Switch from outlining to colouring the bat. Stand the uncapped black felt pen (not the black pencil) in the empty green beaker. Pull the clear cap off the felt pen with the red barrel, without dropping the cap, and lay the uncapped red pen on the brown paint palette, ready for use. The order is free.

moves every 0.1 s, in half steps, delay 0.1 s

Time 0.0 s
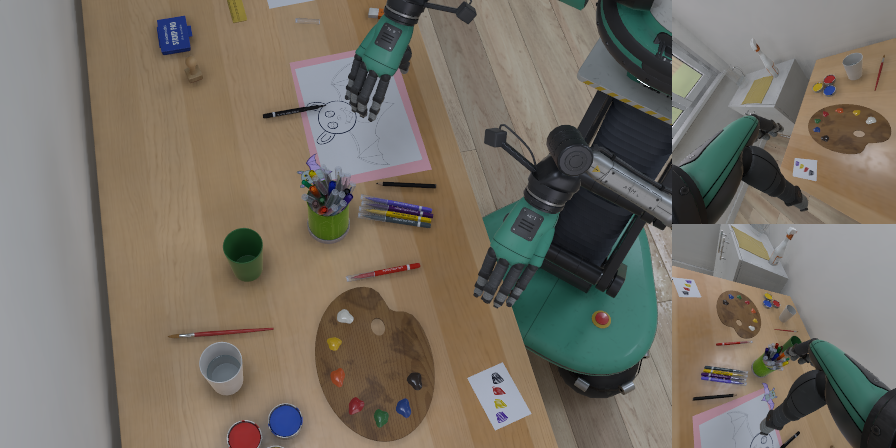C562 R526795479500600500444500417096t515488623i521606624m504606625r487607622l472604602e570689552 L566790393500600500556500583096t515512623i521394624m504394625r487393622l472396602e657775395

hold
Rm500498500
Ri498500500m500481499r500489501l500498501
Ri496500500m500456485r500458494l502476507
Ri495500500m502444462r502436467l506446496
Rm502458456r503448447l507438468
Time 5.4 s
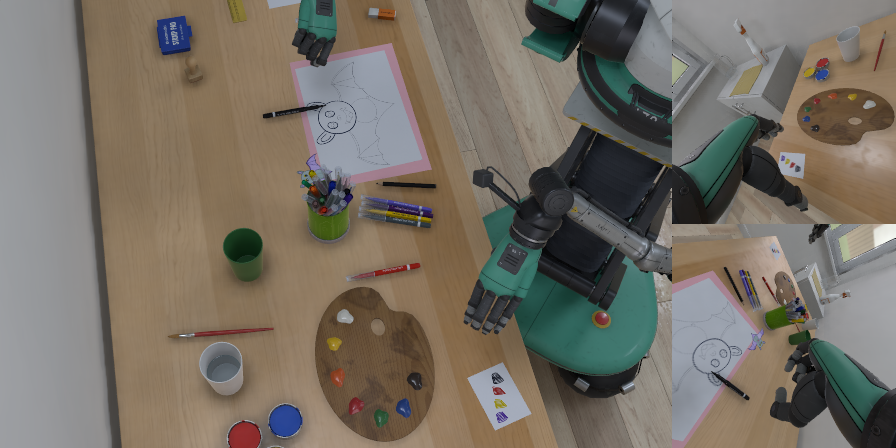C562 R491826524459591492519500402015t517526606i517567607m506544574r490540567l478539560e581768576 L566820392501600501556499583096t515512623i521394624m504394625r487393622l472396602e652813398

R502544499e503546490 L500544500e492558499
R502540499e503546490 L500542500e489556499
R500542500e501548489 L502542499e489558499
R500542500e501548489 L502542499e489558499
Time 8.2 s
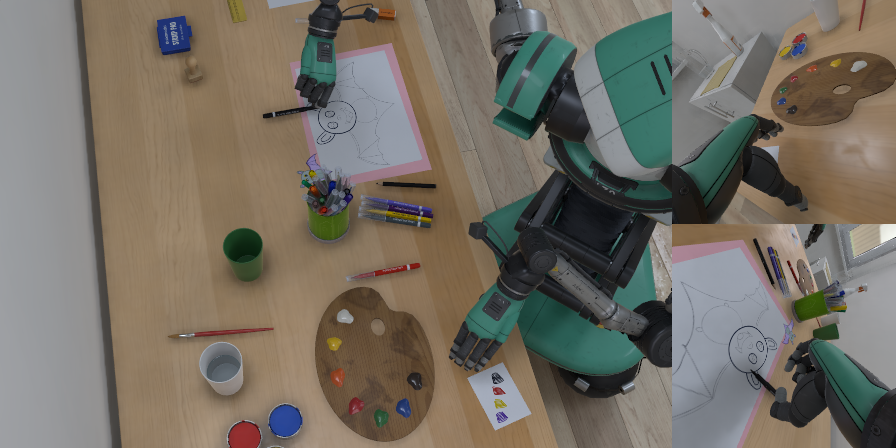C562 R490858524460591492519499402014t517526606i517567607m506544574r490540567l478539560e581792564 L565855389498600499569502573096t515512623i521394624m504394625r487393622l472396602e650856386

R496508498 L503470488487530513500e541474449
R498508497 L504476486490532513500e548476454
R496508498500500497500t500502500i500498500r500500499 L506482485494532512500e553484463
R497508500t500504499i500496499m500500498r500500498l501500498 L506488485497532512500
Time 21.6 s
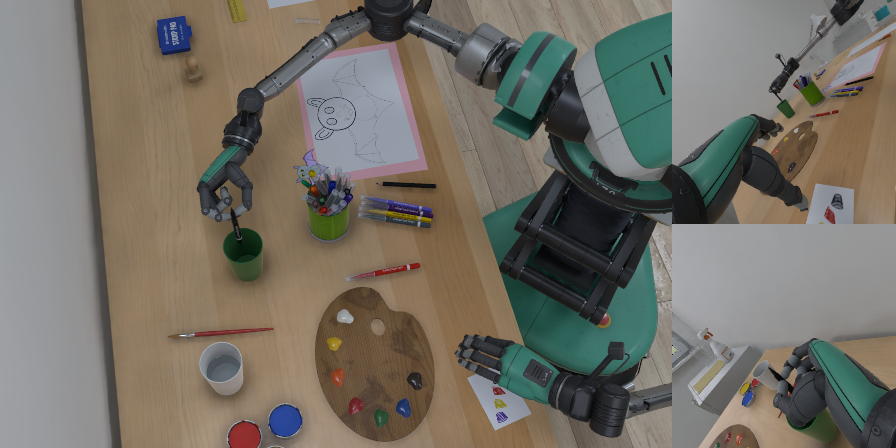C562 R458827431534531411407500464000t518535607i520554608m506545563r490543556l478542551e530806535 L569843371459587528572550452096t515512623i521394624m504394625r487393622l472396602e674850372

R502534499500506500500
R503534500500506500500
R501534502500506500500
R500532503500506500500
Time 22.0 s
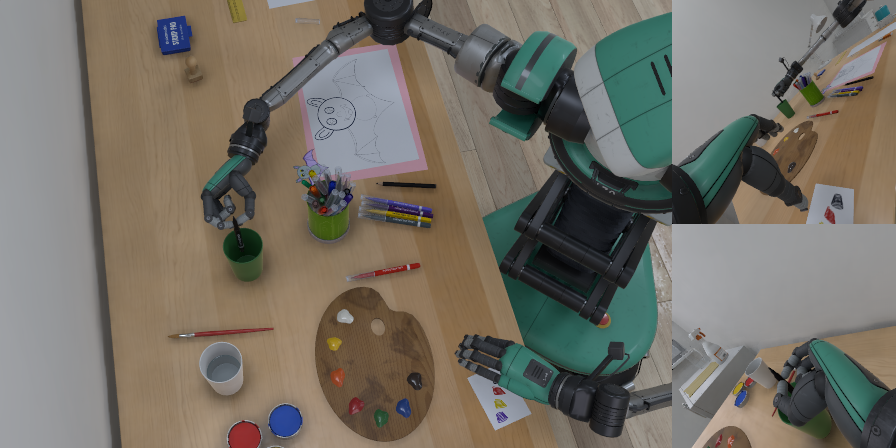C562 R458834431530531410405500468000t518535607i520554608m506545563r490543556l478542551e531810536 L569843371459587528572550452096t515512623i521394624m504394625r487393622l472396602e674850372

R500532500500506500500
R500530500500506500500
R503524500500504500500
R503518500
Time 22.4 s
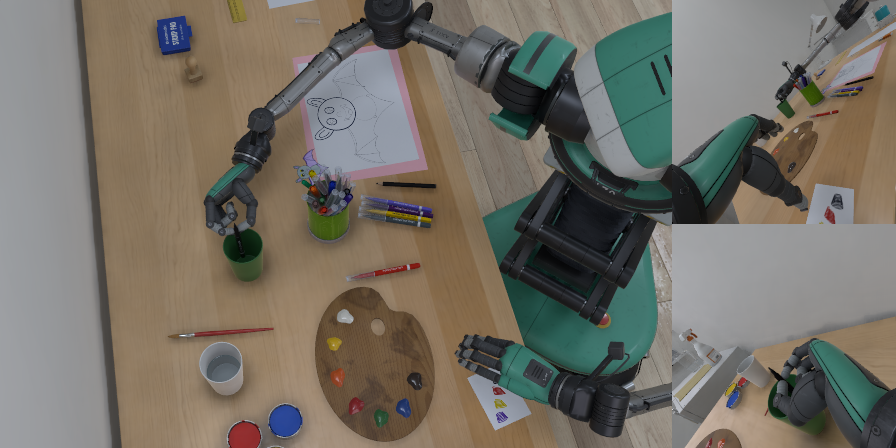C562 R458840431527530409404500472000t518535607i520554608m506545563r490543556l478542551e531814537 L569843371459587528572550452096t515512623i521394624m504394625r487393622l472396602e674850372

R500512500500502500500
hold
hold
hold
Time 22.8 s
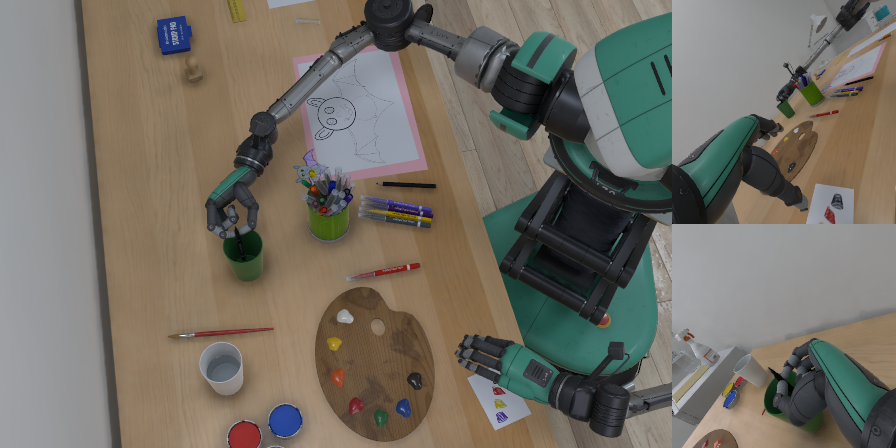C562 R458842431526530408404500472000t518535607i520554608m506545563r490543556l478542551e532815536 L569843371459587528572550452096t515512623i521394624m504394625r487393622l472396602e674850372

R500502500
R502504499t500505497i500495497
Rt500502499i500498499
Rt500499500i500501500
R501500502t500499500
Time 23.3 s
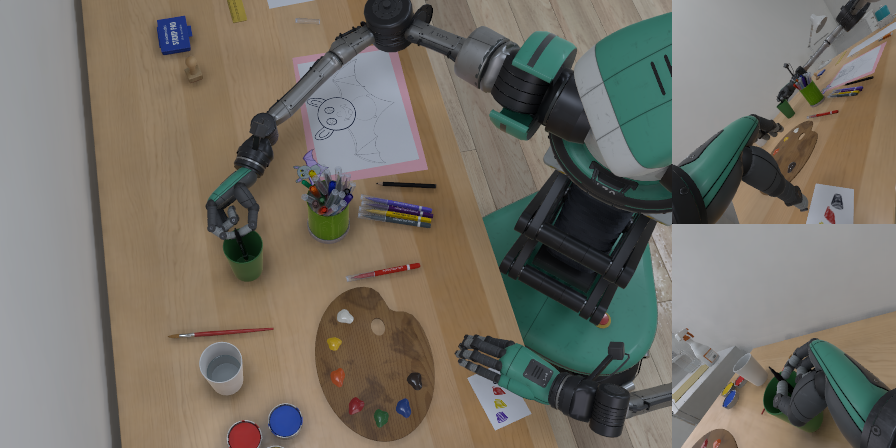C562 R458843431526530408404500472000t518535607i519554608m506545563r490543556l478542551e532815536 L569843371459587528572550452096t515512623i521394624m504394625r487393622l472396602e674850372

Rt500498500i500502500
Rt500495500i500507500m500499503r500499502l500499502
Rt499490500i498512500m500499506r500497504l501498503
Rt499490500i498513499r500498506l501498506
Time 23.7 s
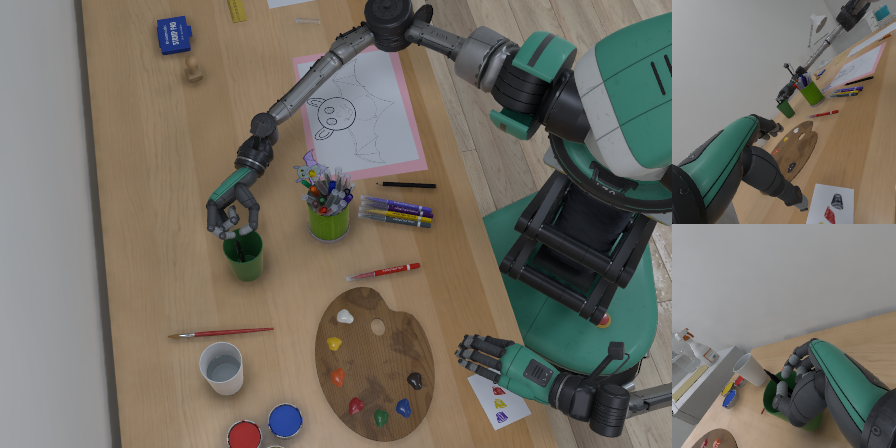C562 R458843431526530408404500472005t518532607i519558608m506544564r490542557l478541552e532815537 L569843371459587528572550452096t515512623i521394624m504394625r487393622l472396602e674850372

Rt499494501m500500506r500499504l500500504
Rt499498500i499504500m500500506l500500503
Rr500500502l500500502
Rt500500499
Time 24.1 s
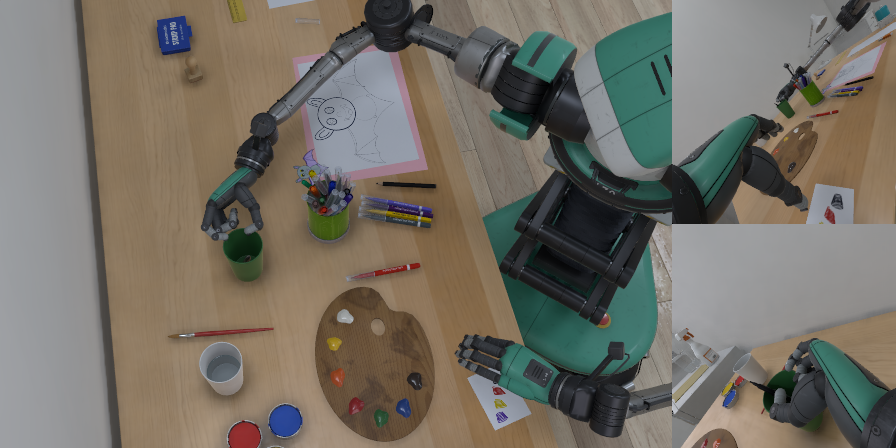C562 R458843431526530408404500472018t517524607i517569608m506544572r490541562l478540557e532815537 L569843371459587528572550452096t515512623i521394624m504394625r487393622l472396602e674850372

Rm500500501r500500502
Rr500500502l501500501
Rr500500502
R500498500r500500502
R500490500503500500500l500499501
R500480503507498502500
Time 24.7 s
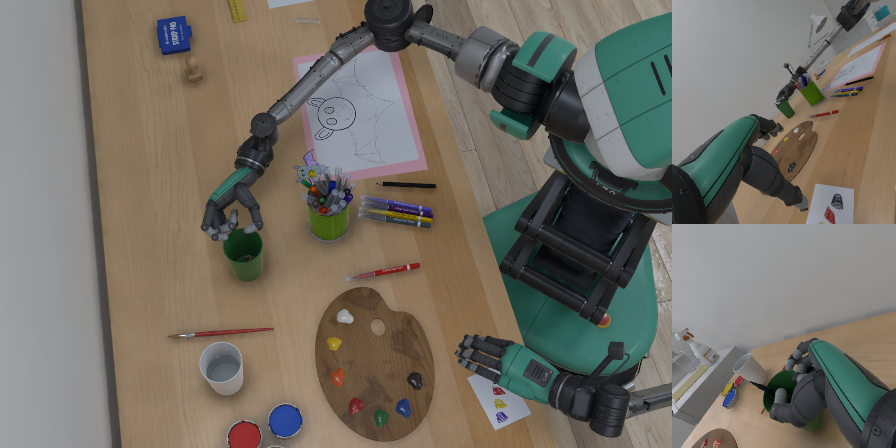C562 R458843431526531408404500472018t517524606i517570608m506544574r490540566l479540559e532815537 L569843371459587528572550452096t515512623i521394624m504394625r487393622l472396602e674850372

R501466502508496504500
R502456499510496503500
R502450499511496504500
R500450500511494504500
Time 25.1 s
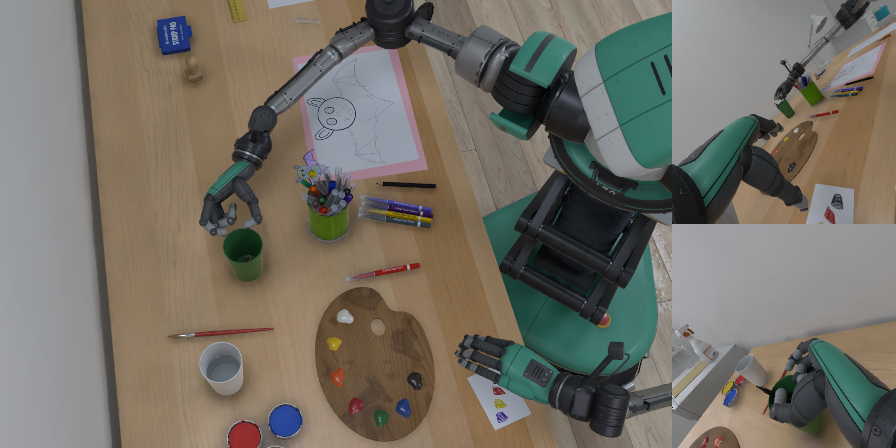C562 R458836431527537411404500470018t517524606i517570608m506544574r490540566l478539560e532812537 L569843371459587528572550452096t515512623i521394624m504394625r487393622l472396602e674850372

R500452500511494504500
R500456500511496504500
R500462500510496503500
R502472499507496502500
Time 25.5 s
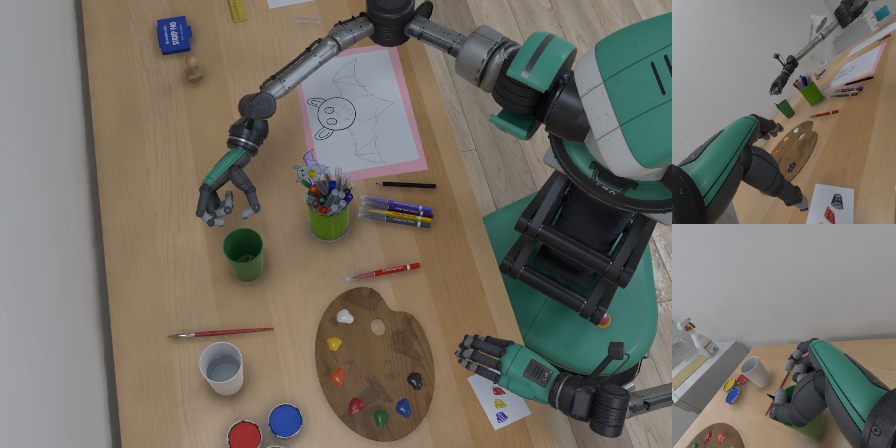C562 R458826432529545415406499467018t517524606i517570608m506544574r490540566l478539560e531810536 L569843371459587528572550452096t515512623i521394624m504394625r487393622l472396602e674850372

R502484499
R501494502
hold
hold
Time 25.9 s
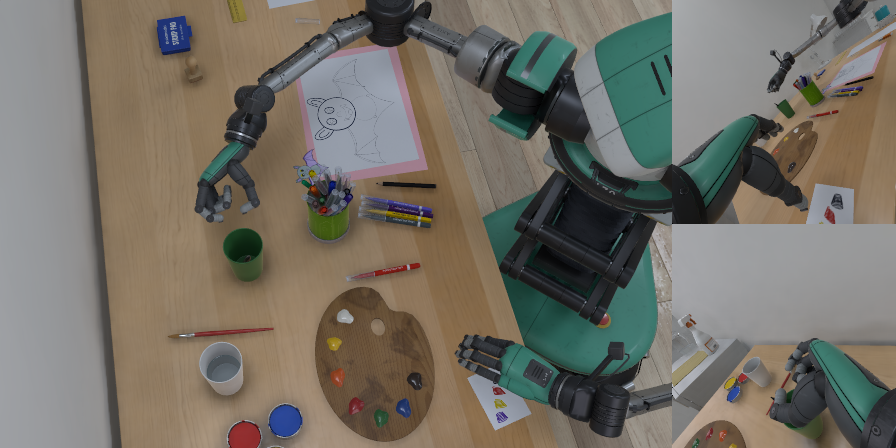C562 R459824432530547417406500466018t517524606i517570608m506544574r490540566l478539560e531810536 L569843371459587528572550452096t515512623i521394624m504394625r487393622l472396602e674850372

hold
Rt501498504i500504506m500500505
Rt501489514i501515515m499505523
Rt502476517i504528516m498528544
Rt501469512i506529509m498551544
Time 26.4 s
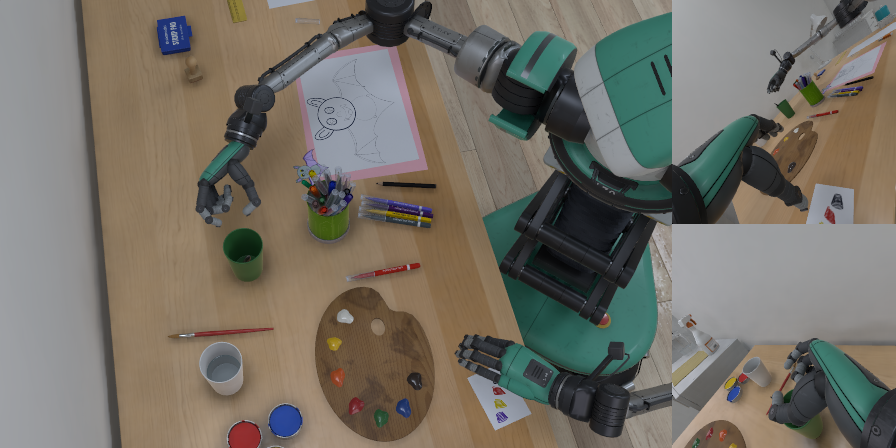C562 R459824432530547417406499466039t518513620i518586623m505549599r490540566l478539560e531810536 L569843371459587528572550452096t515512623i521394624m504394625r487393622l472396602e674850372

Rt500474504i505517503m499552527
Rt497486499i503505500m503538507
Rt496495499i502503499m502518500
hold
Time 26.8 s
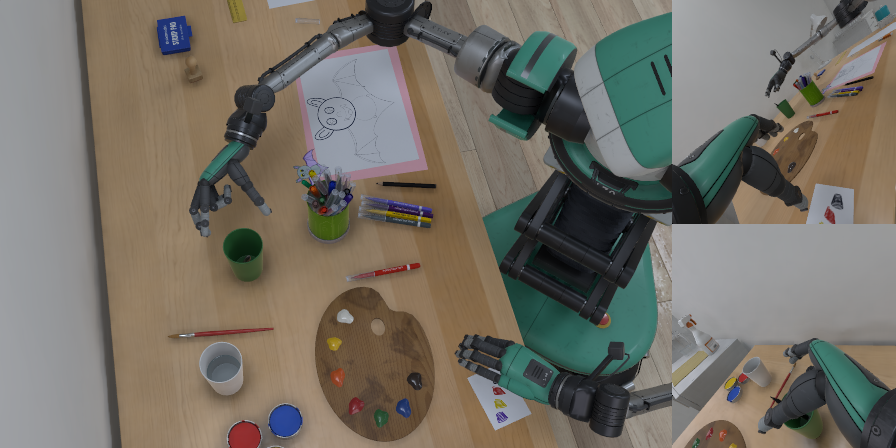C562 R459824432530547417406499466096t516488623i523601626m506604625r490540566l478539560e531810536 L569843371459587528572550452096t515512623i521394624m504394625r487393622l472396602e674850372

R500498500t499502500i501502499m501499500
R502496499503500500500t500507502i500499500m500495500r500500499l501500499
R506494498504498502500t500505501i501500500m500498500r501500500l501500500
R509488495505494503500t500504501i500503499r501500500
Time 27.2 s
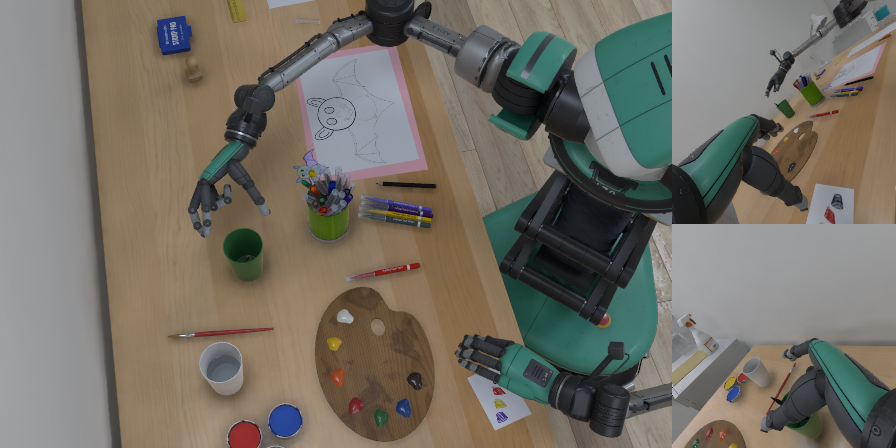C562 R459823431530548418406500465092t515493624i523598627m506602625r490540566l479539559e530810536 L569843371459587528572550452096t515512623i521394624m504394625r487393622l472396602e674850372

R513482494508492504500t500507501i500502499m500498500r500500499l500500499
R517476492512490506500t500502500i500503499r499500500l500501500
R523470490513488507500t500504500i500498499m500495500
R528466488516484510500t500502499i500496498m500495500r500500501l500500501
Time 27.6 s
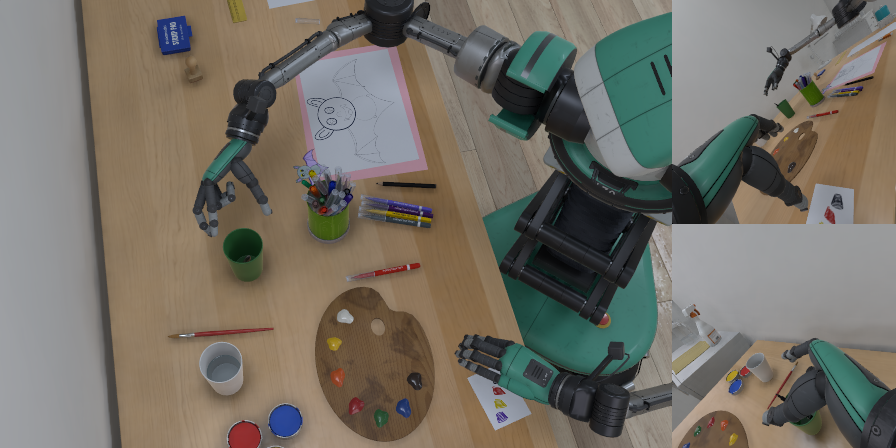C562 R462819430534555424409499459086t515497625i523597627m506600625r490540566l479539559e529809534 L569843371459587528572550452096t515512623i521394624m504394625r487393622l472396602e674850372

R534466488520482512500t500503500i500495499m500495500
R537468486523480513500t500504500m500495500
R542472485524478511500t500505500m500495500
R544482485523478513500i501498500m500495500
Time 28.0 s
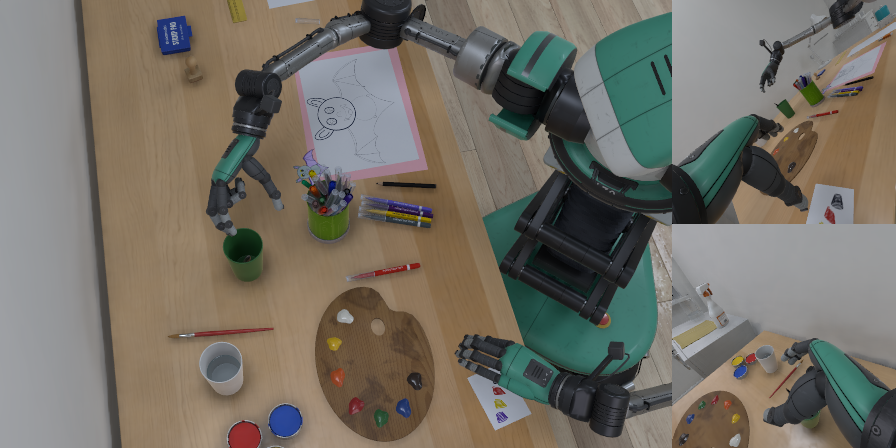C562 R470813428538569439416499446076t515502625i523592626m506593625r490540566l479539560e527806530 L569843371459587528572550452096t515512623i521394624m504394625r487393622l472396602e674850372

R547490485521476517500t500504500i501495500m500495500
R549496484517474518500t500504500i500497500m500495500
R549496484513474520500t500504500i500495500m500495500
R550500483513474520500t500504500m500495500
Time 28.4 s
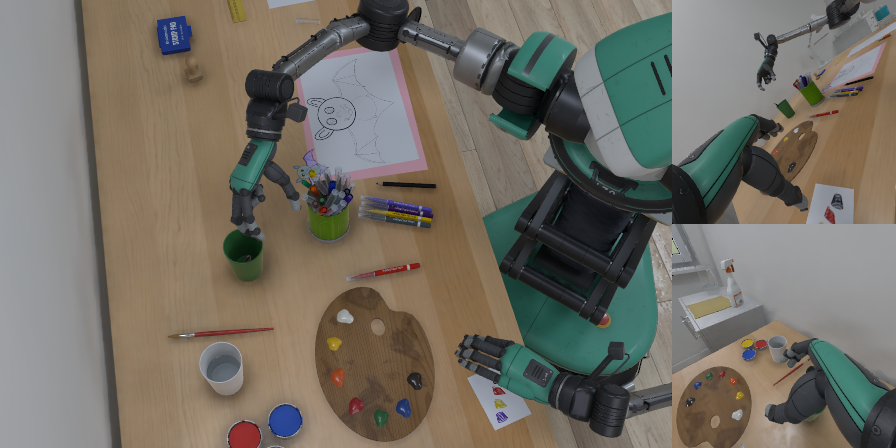C562 R480813425538581455427496432066t515507625i524588626m506587625r490540566l479539560e526805528 L569843371459587528572550452096t515512623i521394624m504394625r487393622l472396602e674850372

R552502484512474518500t500504500i500495500m500495500
R553504486512474518500t500504500i500492500m500495500
R554508488512474518500t500506500i500495500m500495500
R555508489515472519500t500504500i500496500m500495500
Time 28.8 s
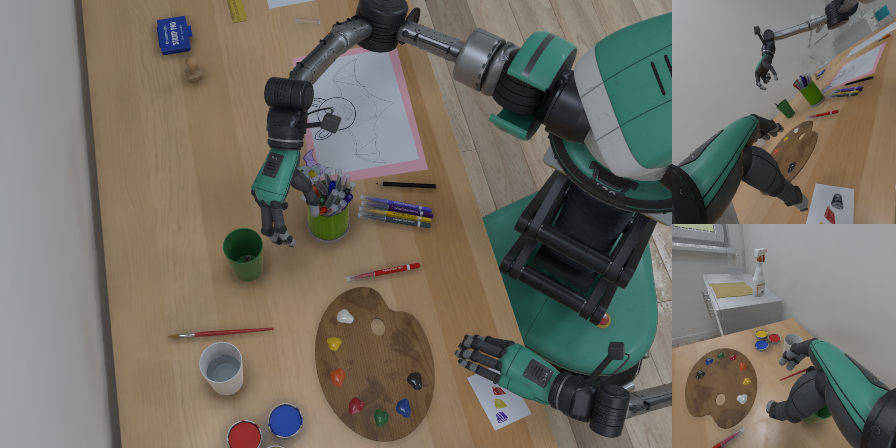C562 R491814423533589470442494419054t515512625i524580626m506581625r490540566l479539560e525804527 L569843371459587528572550452096t515512623i521394624m504394625r487393622l472396602e674850372

R557510491515472519500t500506500i500494500m500495500
R558510492512474518500t500504500m500495500
R559512494512474518500t500506500i500494500m500495500
R557512495513474520500t500505500i500493499m500495500
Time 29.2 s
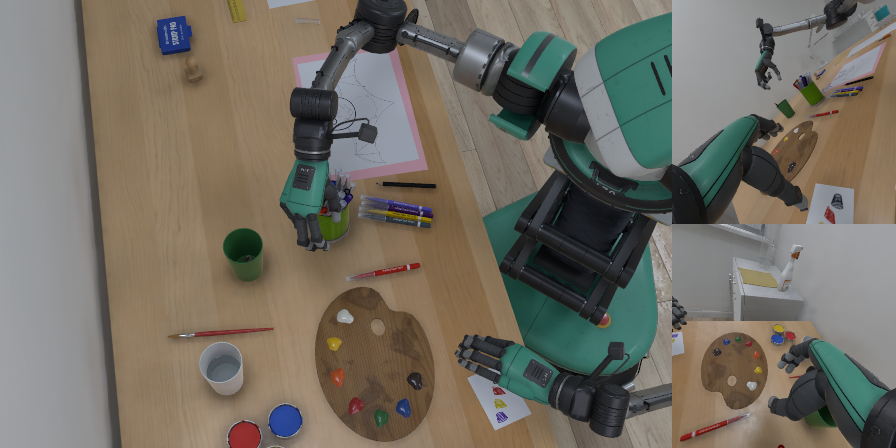C562 R503817422524596484459495409042t515518625i524574626m506575625r490540566l479539560e525804526 L569843371459587528572550452096t515512623i521394624m504394625r487393622l472396602e673850372

R559514494512474518500m500495500
R560516495511472517500t500504500m500495500
R563520499508470517500t500504500
R568528505506470513500t500504499i500498500r500500499l500500499
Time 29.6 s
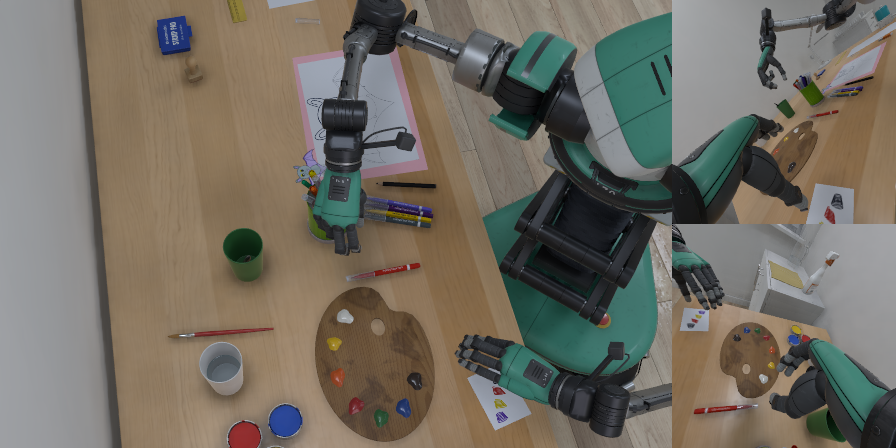C562 R515820421513599496479499402031t515523625i524569625m506569625r490540566l479539560e524803525 L569843371459587528572550452096t515512623i521394624m504394625r487393622l472396602e674850372

R573536508503470510500t500502500i500499500r499500500l501500500
R574544513499470508500t500504499m500498499r500500499
R570550514499468508500t500509498i499497499m500495498r500500498l500501498
R561558515500468510500t499500500i500501500m501500500r501500500l499500500
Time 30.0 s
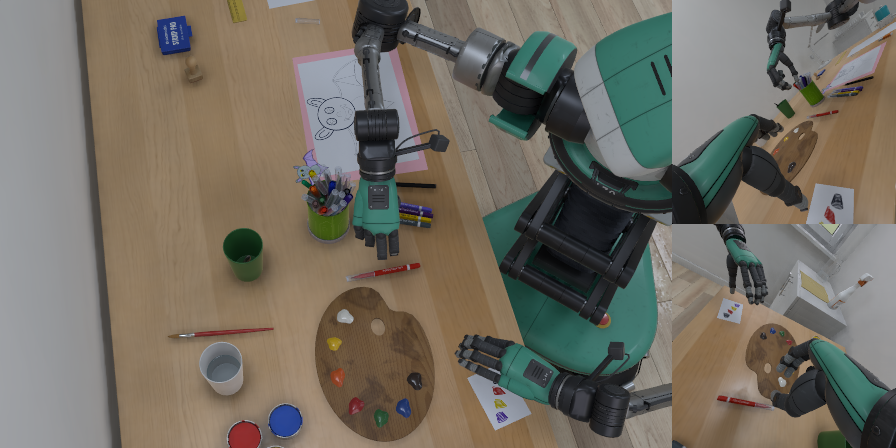C562 R529830423505600499501499400024t515528624i524567625m506566624r490540565l479539559e526805529 L569843371459587528572550452096t515512623i521394624m504394625r487393622l472396602e673850372

R550564514502470509500r500500501l500500501
R531568513499476506500t500495501m500503501l500500501e511514517
R513568510500484503500e511516517
R503562508e508516514 Le499502498
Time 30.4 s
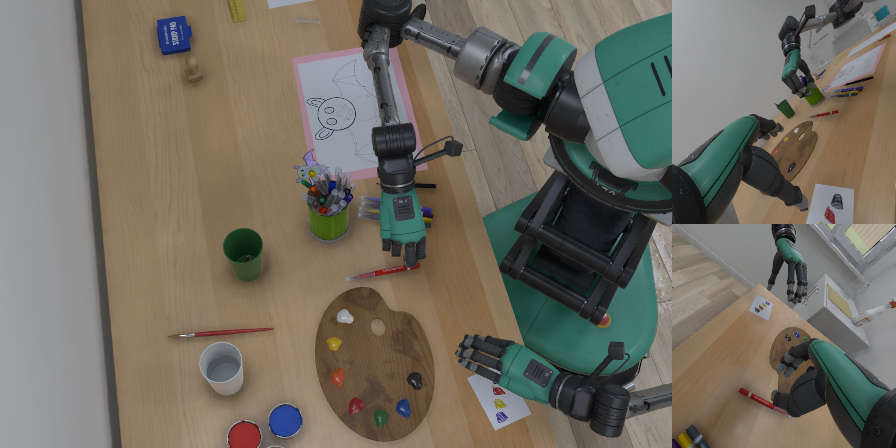C562 R536844426500600500519500402028t515526624i524568625m506568625r490540566l478539559e528808532 L569843371459587528572550452096t515512623i521394624m504394625r487393622l472396602e673851371

R501554507
R498542507
R497538505500500500500
R496524501
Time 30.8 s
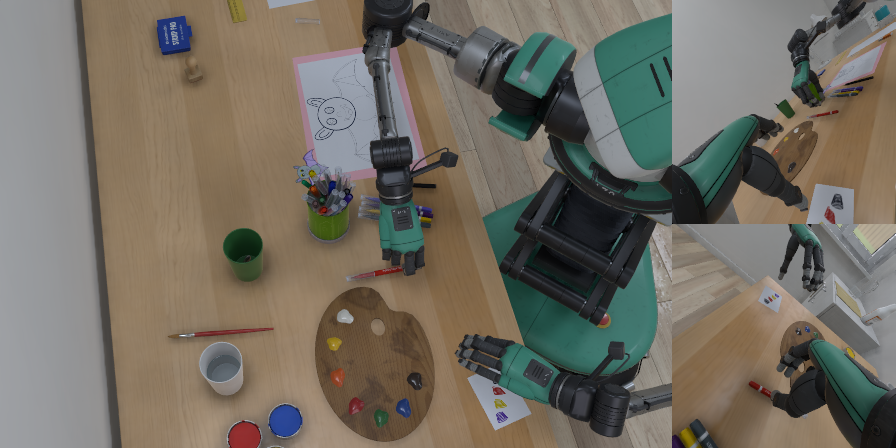C562 R536853427500600500519500402028t515525624i524568625m506568625r490540566l478539559e530809534 L569843371459587528572550452096t515512623i521394624m504394625r487393622l472396602e673850371

R497516502
hold
hold
hold
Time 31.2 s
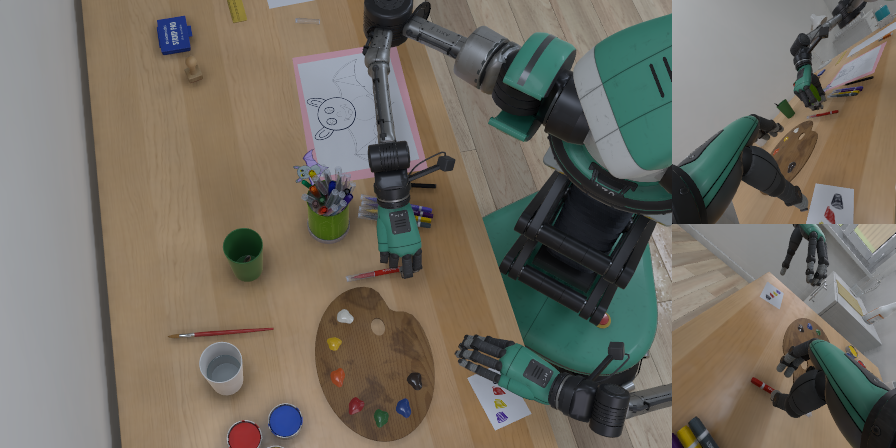C562 R536856428500600500519499402028t515525624i524568625m506568625r490540566l478539559e530809535 L569843371459587528572550452096t515512623i521394624m504394625r487393622l472396602e673850371

hold
R500500500t500501500i500499500m500499500
R500504500t500504500m500498500r500500499
R497508500t500501500m500499500r499500500
R497510500t500505499i500499500m500498499r500500499
R497512500t500499500m500500501r500500501
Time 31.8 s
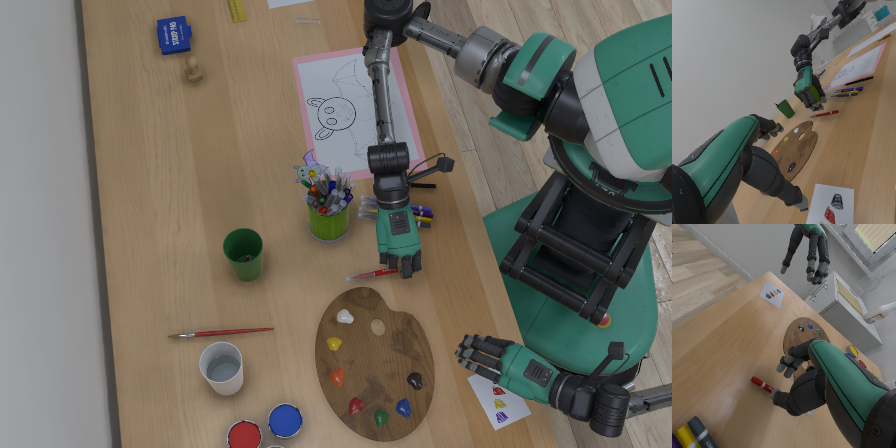C562 R535857427500600500519500402024t515528624i524567625m506567625r490540566l478539559e530810535 L569843371459587528572550452096t515512623i521394624m504394625r487393622l472396602e673850371

R498512501t500502500m500499500r501500500
R497510502t500498501m500501501
R497510502
R498512501m501500500
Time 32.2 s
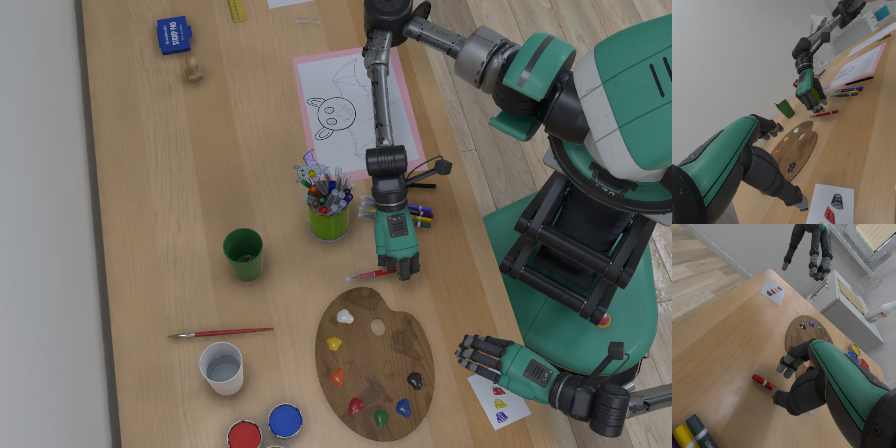C562 R534860428500600500519499402024t515528624i524567625m506567625r491540566l478539559e530810535 L569843371459587528572550452096t515512623i521394624m504394625r487393622l472396602e673850371

R500512500i500499501m500499500
R500512500r499500500
R500510500i500499500
R500510500t500501500i500499500
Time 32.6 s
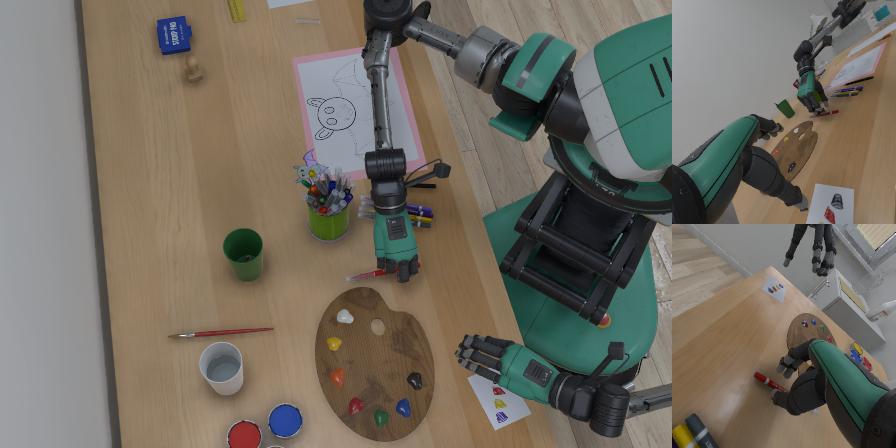C562 R534862428500600500519500402024t515527625i524566626m506566625r490540566l478539559e530810535 L569843371459587528572550452096t515512623i521394624m504394625r487393622l472396602e673850371

R500510500
R500512500
R500512500
R500512500
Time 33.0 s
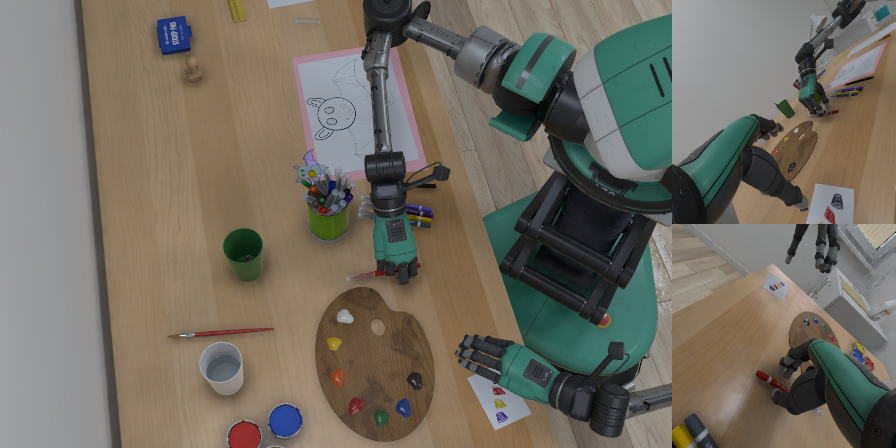C562 R534865428500600500519499402023t515528625i524566626m506566625r490540566l478539559e530810535 L569843371459587528572550452096t515512623i521394624m504394625r487393622l472396602e673850371

R500508500
R500504500
hold
R501502502
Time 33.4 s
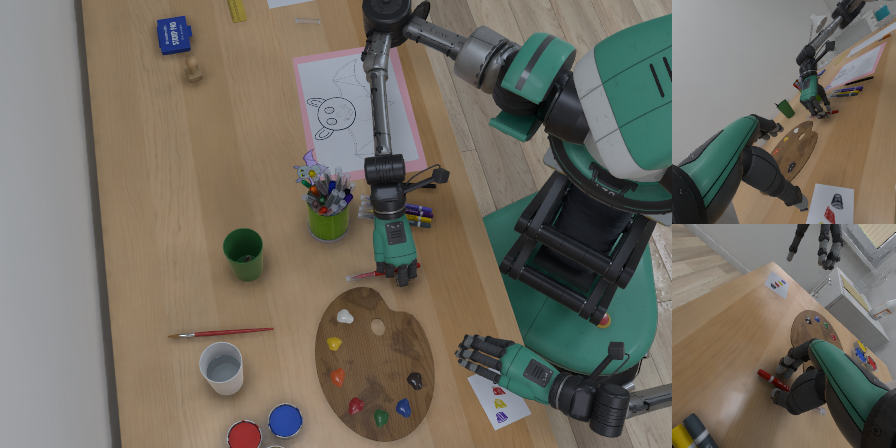C562 R534866428500600500519499402023t515528625i524566626m506566625r490540566l478539559e530810534 L569843371459587528572550452096t515512623i521394624m504394625r487393622l472396602e673850371

R500502503
R500502503
R500502500
R500504500
R500500500
hold
